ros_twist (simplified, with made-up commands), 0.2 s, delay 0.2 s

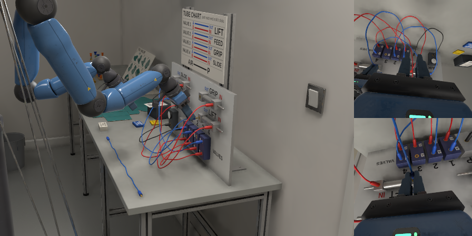R 650 -23 217, 57 0 -82, 0 100 0, 11. L 453 155 226, 57 0 -82, 0 100 0, 18. Base. Camera 29 -1515 734, 34 89 -31, 94 -35 2

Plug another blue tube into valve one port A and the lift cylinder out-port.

right_twist: {linear: {x: 0.044, y: 0.001, z: 0.003}, angular: {x: 0.00, y: 0.00, z: 0.00}}
right_gripper: {position: 0.000}
left_twist: {linear: {x: 0.000, y: 0.000, z: 0.000}, angular: {x: 0.00, y: 0.00, z: 0.00}}
left_gripper: {position: 0.019}
cmd_vel: {linear: {x: 0.000, y: 0.000}, angular: {z: 0.00}}
